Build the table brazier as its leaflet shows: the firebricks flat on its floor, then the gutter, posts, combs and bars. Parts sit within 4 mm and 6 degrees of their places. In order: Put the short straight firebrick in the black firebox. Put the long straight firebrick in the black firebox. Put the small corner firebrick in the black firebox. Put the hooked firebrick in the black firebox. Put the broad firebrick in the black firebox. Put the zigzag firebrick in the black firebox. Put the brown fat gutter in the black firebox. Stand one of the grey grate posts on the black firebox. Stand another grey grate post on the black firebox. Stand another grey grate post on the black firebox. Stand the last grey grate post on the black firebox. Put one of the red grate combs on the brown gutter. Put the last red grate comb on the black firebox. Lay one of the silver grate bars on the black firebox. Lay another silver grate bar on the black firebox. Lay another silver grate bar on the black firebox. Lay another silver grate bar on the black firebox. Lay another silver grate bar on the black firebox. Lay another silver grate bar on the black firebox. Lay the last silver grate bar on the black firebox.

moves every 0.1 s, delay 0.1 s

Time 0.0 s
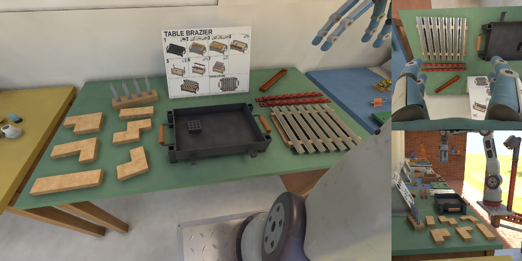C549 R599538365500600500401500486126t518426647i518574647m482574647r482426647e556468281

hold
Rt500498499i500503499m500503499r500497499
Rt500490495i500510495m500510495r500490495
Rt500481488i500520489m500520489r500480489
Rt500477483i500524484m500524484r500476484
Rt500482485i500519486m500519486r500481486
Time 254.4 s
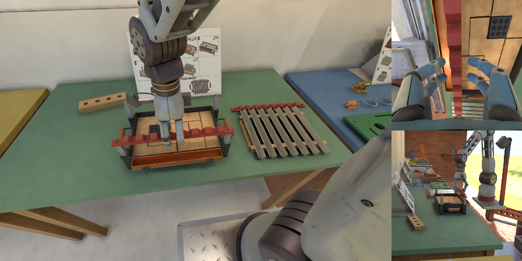C549 R484587326501600496488504599042t518471647i518529647m482529646r482471647e531466272

R500491502t500498500i500502500m500502500r500498500
R505484506501500500500t500496500i500504500m500505500r500496500
R513479513502500500500t500498500i500502500m500502500r500498500
R524481521503500501500t500496500i500505500m500505500r500495500
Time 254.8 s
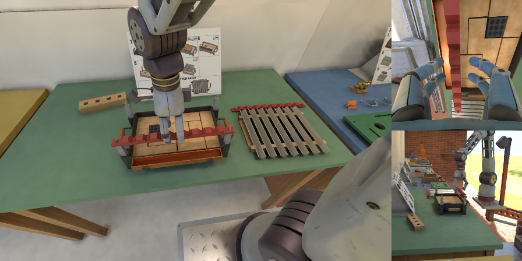C549 R484584327501600496488504599048t518468647i518532647m482532646r482468647e533466270

R533487528t500495500i500505500m500505500r500495500
R538494532502500500500t500496500
R539499535
R540501536
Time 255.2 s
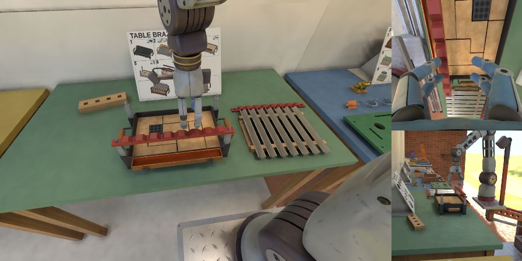C549 R497578338499600499488501599058t518463647i518537647m482537646r482463647e538465269

R540500536500501499500
R538500534
R536500534
R537501533
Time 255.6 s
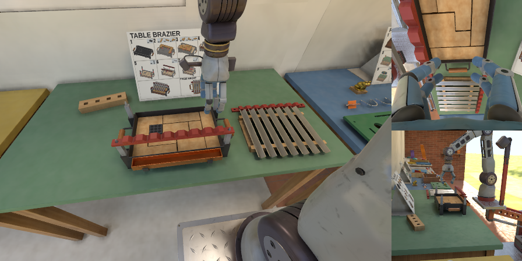C549 R513577353499600499489501599059t518462647i518538647m482538646r482463647e538466276

R539501533
R539501535500501499500
R538501537
R538502536501501500500
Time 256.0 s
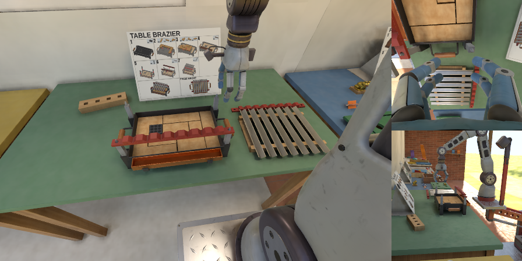C549 R529578367500600499489501599059t518462647i518538647m482538646r482463647e540468286

R539504534
R541508531
R542512529
R542515527
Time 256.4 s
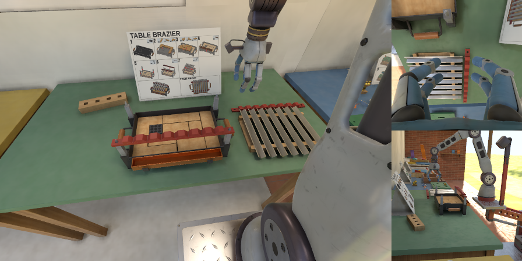C549 R546580382499600499490501599059t518462647i518538647m482538646r482463647e545472298

R542519525
R542521522
R542521520
R542520520
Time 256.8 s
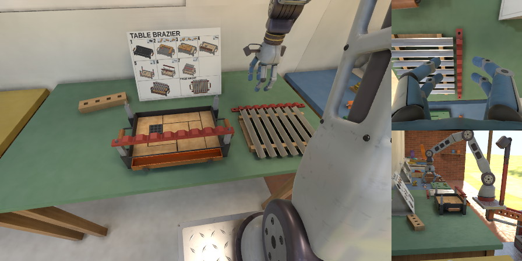C549 R564587392499600500490500599059t518462647i518538647m482538646r482463647e552479311

R541522520
R537530518
R529538513
R516539506
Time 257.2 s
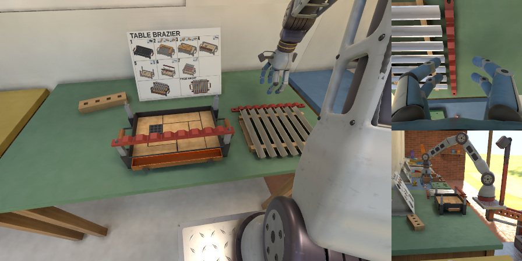C549 R581597400499600499490500599059t518462647i518538647m482538646r482463647e561487322

R505533501
R500522499
R500513499
R500505500
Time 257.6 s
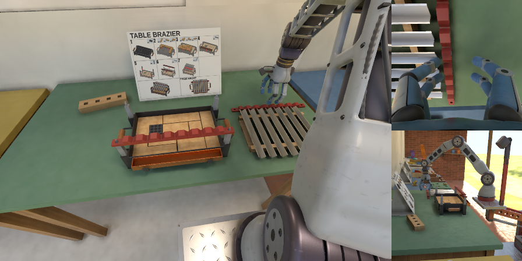C549 R585611402499600500490500599059t518462647i518538647m482538646r482463647e564494328

hold
R499500500
hold
hold
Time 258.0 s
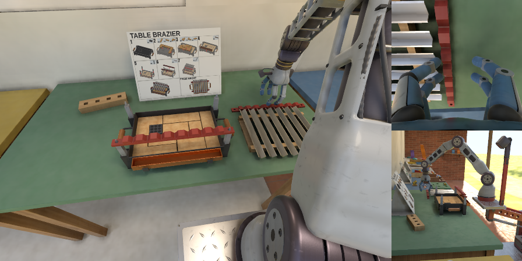C549 R585612402500600500490500599059t518462647i518538647m482538646r482463647e564494329

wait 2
R500503500
R500505500
R500508500
R500508501500501500500
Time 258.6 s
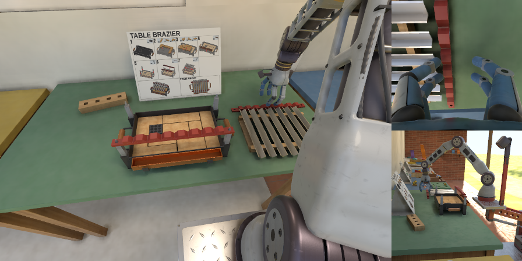C549 R585614402500600500490500599059t518462647i518538647m482538646r482463647e565494329

R501508501
R501506500
hold
hold
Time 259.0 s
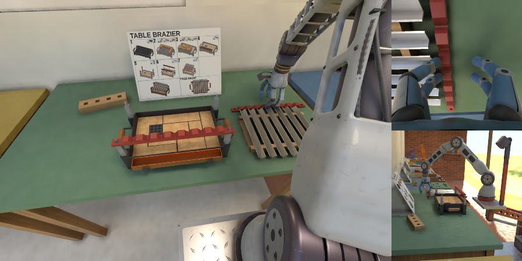C549 R585617402500600500491500600059t518462647i518538647m482538646r482463647e565496330

R500501500
Rr500499500
hold
R500502500
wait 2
R500502500
hold
R500502501
R500503502
R499503503
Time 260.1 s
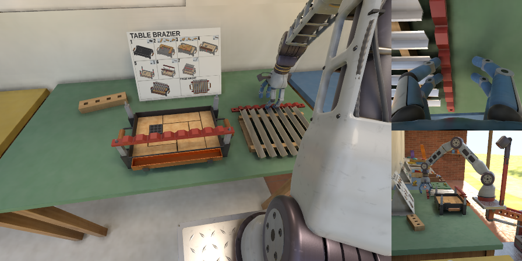C549 R585617402500600500491500600059t518462647i518538647m482538646r482462646e565496331

R499502504t501500500
R499502506
R499502508
R499502508t500503500i500496500m500496500r500505500
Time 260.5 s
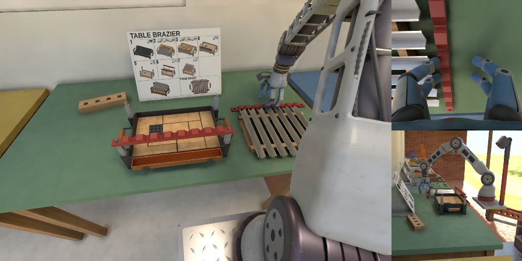C549 R585617404500600499491501600061t519461647i518538647m482538646r482460646e565497332

R499502508t499507499i500490499m500490499r500511499
R499502509t499508499i500489498m500489499r500513499
R499502509t500505499i500495499m500495499r500509499
R499502509t500500501i500502500m500502500r500503500
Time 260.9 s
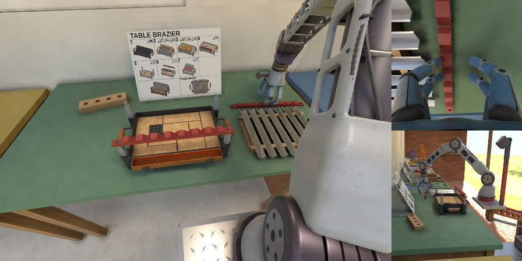C549 R585617407500600499491501600047t518466646i518530646m482530646r482466646e565499333

R499502509t500498501i500505501m500505501r500499501
R500502508t500497501i500505501m500505501r500498501
R500502507i500504501m500504501r500498501
R500503505t500499500i500503500m500503500
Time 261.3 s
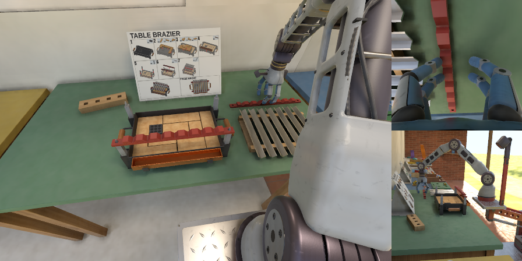C549 R585617410500600499491501600052t518464647i518532646m482532646r482465646e565501335

R500503503i500503500
R500502503m500502500r500501500
Rr500501500
Rr500501500
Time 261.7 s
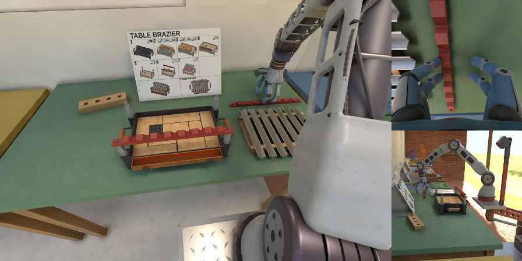C549 R585617411500600499491501600057t518462647i518536646m482535646r482462646e565502336

Ri500501500m500501500
hold
R500502500
R500501498m500501500
R501501496t500502500i500499500m500499500
R501503493t500503500i500496500m500495500r500504500
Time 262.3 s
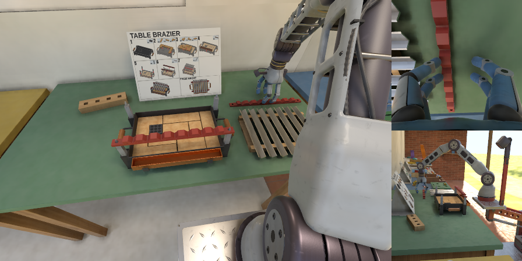C549 R584617411500600499491501600057t518463646i518536646m482536646r482463646e565501336

R501505490501500500500t500506499i500490499m500490499r500509499
R502507490t500507499i500489499m500490499r500510499
R502508491t500508499i500489498m500489498r500511499
R502508494t500499501i500503501m500503501r500499501
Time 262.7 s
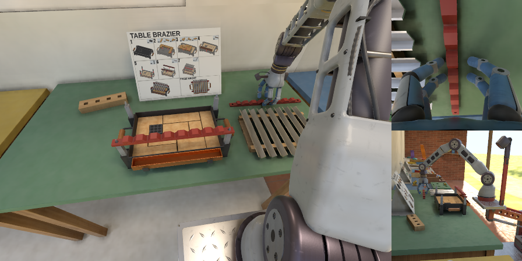C549 R585620407500600500491500600041t518470646i518527646m482527646r482472645e565500334

R501506496t500498501
R500504499r500495501
Rt500498501i500504501m500505501r500495501
Ri500504501r500494501
Rt500497501i500505501m500505501
Ri500505501m500505501r500495502
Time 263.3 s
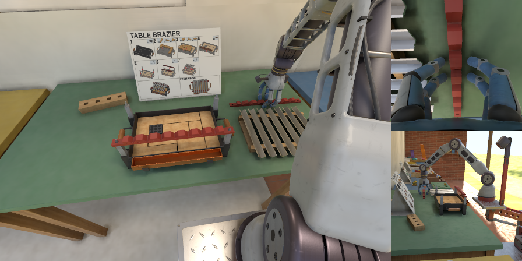C549 R585621406500600500491499600042t518471646i518529646m482529646r482471646e566500334

Ri500505501r500495502
Rt500496501
hold
R500504499m500503501r500494501
R499503498t500498500
R498501498500500501500
hold
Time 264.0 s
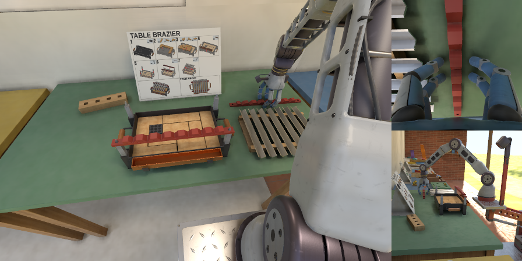C549 R585621406500600500491500600048t518468647i518532647m482533647r482469647e566499334

Rt500501500i500499500m500501500r500497501
Rt500502500i500498500m500499500r500498501
Rt500504500i500496500m500496500r500503500
Rt500505500i500494500m500494500r500505500
Rm500494499r500506499
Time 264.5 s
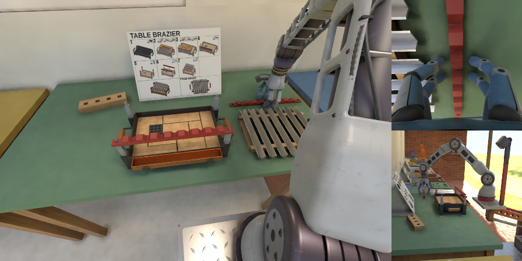C549 R585621405499600500491500600045t518470647i518531647m482532647r482467647e565499334

Rt500503499i500496499r500504499
Rt500510497i500487496m500487496r500513497
Rt500518494i500475491m500476492r500524492
Rt500524490i500467485m500467485r500534486
